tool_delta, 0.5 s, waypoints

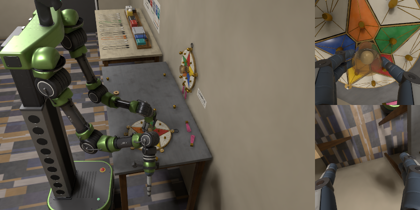R 0 1137 766, 0 100 0, -4 0 100, 126, tips 0 -75 146, 12 74 147, -12 74 147. L -3 1247 1237, 0 100 0, 62 0 78, 48, tips 0 33 145, 12 -33 146, -12 -32 146. Base. Camera 2110, 2 64 77, 100 -4 0

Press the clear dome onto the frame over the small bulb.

R500500500t500500500i500500500m500500500 L500500503500500500485t500482496i500516496m500515497 B500500500
